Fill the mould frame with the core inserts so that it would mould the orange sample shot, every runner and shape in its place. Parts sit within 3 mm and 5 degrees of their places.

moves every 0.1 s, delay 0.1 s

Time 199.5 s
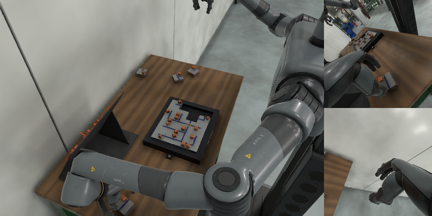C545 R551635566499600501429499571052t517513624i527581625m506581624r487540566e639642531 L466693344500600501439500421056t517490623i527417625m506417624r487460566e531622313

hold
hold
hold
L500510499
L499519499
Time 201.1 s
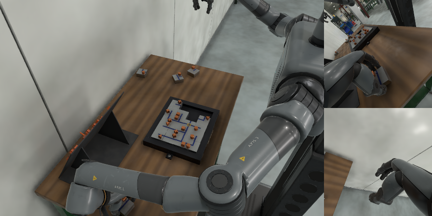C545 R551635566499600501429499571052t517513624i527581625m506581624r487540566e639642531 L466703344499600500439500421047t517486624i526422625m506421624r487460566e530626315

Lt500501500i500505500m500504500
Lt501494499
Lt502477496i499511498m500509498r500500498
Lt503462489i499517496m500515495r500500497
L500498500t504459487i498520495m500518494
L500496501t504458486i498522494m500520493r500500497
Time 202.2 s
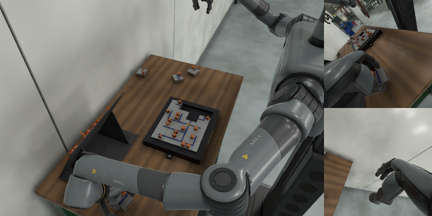C545 R551635566499600501429499571052t517513624i527581625m506581624r487540566e639642531 L467693349500600500440500420041t515482623i526425625m506425624r487460560e531619312

L512479557500493500500t506459485i498522494r500499498
L516490563500491500500
L517496564500491500500e497499503
L518498565501490500500r500499499e493502507
L518498564501489500500e492506509
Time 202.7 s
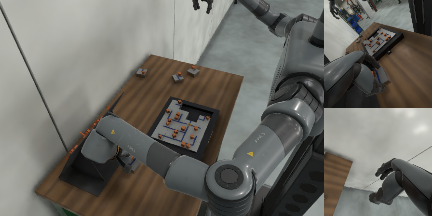C545 R551635566499600501429499571052t517513624i527581625m506581624r487540566e639642531 L474685380500600498452498412041t515482623i526425625m506425624r487459557e530618313

L522498564501488500500e492506509
L525498564501487501500
L528499564501485501500
L529499563501483501500
L531499562501481501500
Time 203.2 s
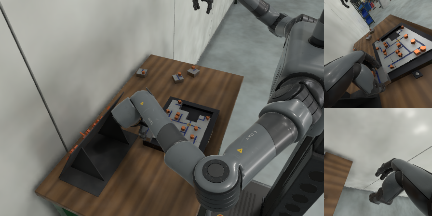C545 R551635566499600501429499571052t517513624i527581625m506581624r487540566e639642531 L486685413500600498475498403041t515482623i526425625m506425624r487458557e525622319

L533498561501479501500t507459485m500521493r500499499
L537498559501476500500
L540498556501473500500
L542498549501468501500
L543498541501464502500
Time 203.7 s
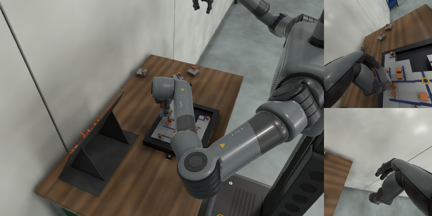C545 R551635566499600501429499571052t517513624i527581625m506581624r487540566e639642531 L505686444501600498519497402041t517482624i526425625m506425624r486457556e519636334

L541498529501462502500
L538497518501461501500
L534498505501462501500
L529499496501465501500
L522501492500472501500
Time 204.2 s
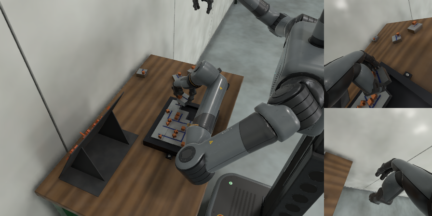C545 R551635566499600501429499571052t517513624i527581625m506581624r487540566e639642531 L526685454501600499577499437041t517482624i526425625m506425624r486457556e524656353

L516503491500479501500
L508505493499488501500
L503507497499495500500
L501505499
hold
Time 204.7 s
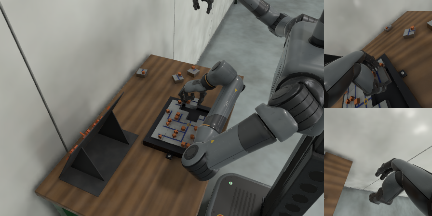C545 R551635566499600501429499571052t517513624i527581625m506581624r487540566e639642531 L532688451501600500591499459041t517482624i526425625m506425624r486457556e527661356

hold
hold
L500499500
L500501501
L500504500500501500500
L500505500
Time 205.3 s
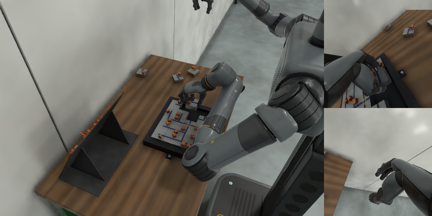C545 R551635566499600501429499571052t517513624i527581625m506581624r487540566e639642531 L532689451501600500591499459041t517482624i526425625m506425624r486457556e527661356

L500505499
L501504500
L500504500
L500504500
L500505499
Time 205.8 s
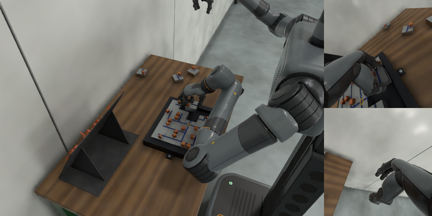C545 R551635566499600501429499571052t517513624i527581625m506581624r487540566e639642531 L532692451501600500591499458041t517482624i526425625m506425624r486457556e528662355

L500504499
L500503499
L500503499
L500504499e499498499
L500505499e499498499
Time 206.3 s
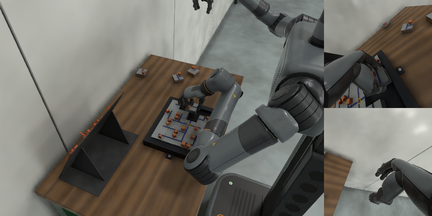C545 R551635566499600501429499571052t517513624i527581625m506581624r487540566e639642531 L532695451501600500591499458041t517482624i526425625m506425624r486457556e528662354

L500505500
L500504500
L500503500
L500504499
L501503499
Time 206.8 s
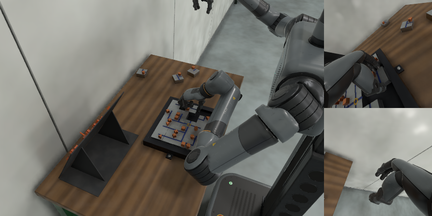C545 R551635566499600501429499571052t517513624i527581625m506581624r487540566e639642531 L531698451501600500591499458041t517482624i526425625m506425624r486457556e529662354

Lt504459485m500520493
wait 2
L500502500t503472493i499515497m500513496
L500501500t501493499i500504499m500503499
Lt500501500i500499500m500499500
L501500499500500502500t500501500i500499500m500499500
L501498498504500511500t500501500i500498500m500499500
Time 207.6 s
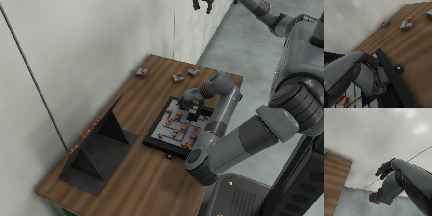C545 R551635566499600501429499571052t517513624i527581625m506581624r487540566e639642531 L532698451500600500591500459045t517485624i526424625m506423624r486457556e529662354

L502495497509500520500t500502500i500498500m500498500
L503492497512500524500t500507500i501494500m500493500r500501503e500499496
L501493499511500523500t500505500i500496500m500495500r500501505e499498500
L493496504507500515500t500502500i500498500m500498500r500501505
L485498508503500506500t500498500m500501500r500501505
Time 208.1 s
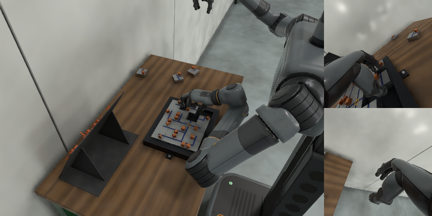C545 R551635566499600501429499571052t517513624i527581625m506581624r487540566e639642531 L530696451465592515584539462058t516492624i527418625m506418624r487458560e529662353

L482499509t501495500r500501505
L485499507r500501505
L492499503t500495500
Lt500495500
hold
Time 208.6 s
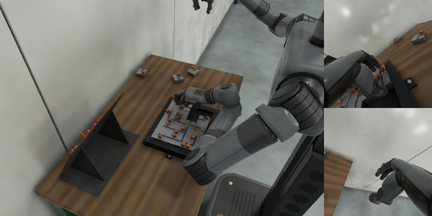C545 R551635566499600501429499571052t517513624i527581625m506581624r487540566e639642531 L525695453464592516584539462056t517491624i527418625m506419624r487460566e528661353

Lt500493500
L498499500t500494500i500499500m500498500
L500492500
L501483501500501501500e495495502
L500476507500504499500t501494500e491491506
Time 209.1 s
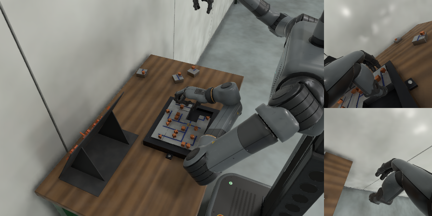C545 R551635566499600501429499571052t517513624i527581625m506581624r487540566e639642531 L525692454464592516583540462054t517488624i527418625m506417624r487460566e527660354

L499475516498507497500t500499500e490490510
L497485529496512495500t500503500e489489515
L495495543495518493500e488486520
L494500555494522491500t500503500e487483528
L495501562493525490500e487480537
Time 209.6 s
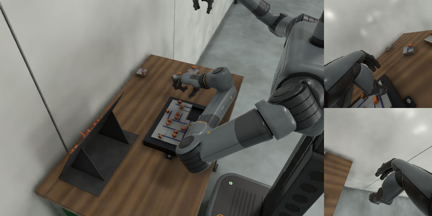C545 R551635566499600501429499571052t517513624i527581625m506581624r487540566e639642531 L523686472478596516574527439055t517488624i527418625m506417624r487460566e521653364

L495502565491527491500e489477544
L494503565491527492500e493474549
L494503562491525493500
L494505557491523494500
L496510545493518496500
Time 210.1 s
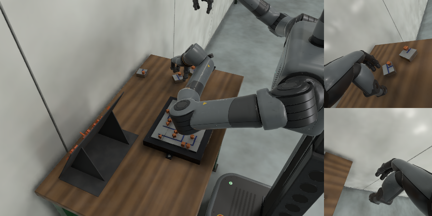C545 R551635566499600501429499571052t517513624i527581625m506581624r487540566e639642531 L520688505497600503540504408055t517489624i527418625m506417624r487460566e519639391

L497515531496513498500
L498516517498507499500
L499513506500503500500
L500508500
L500504499
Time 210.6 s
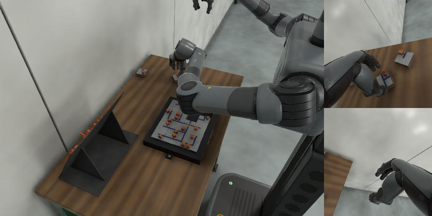C545 R551635566499600501429499571052t517513624i527581625m506581624r487540566e639642531 L520695514499600499528499404055t517489624i527418625m506417624r487460566e523638401

hold
hold
L500510500
L500520500
L500521499
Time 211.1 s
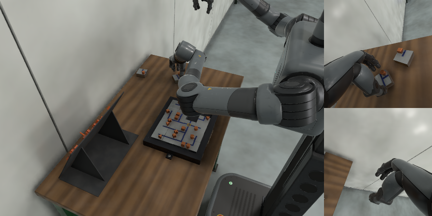C545 R551635566499600501429499571052t517513624i527581625m506581624r487540566e639642531 L519699514499600499528499404055t517489624i527418625m506417624r487460566e524640401

L499514499
L500507500
hold
hold
hold
Lt500495500i500505500m500505500
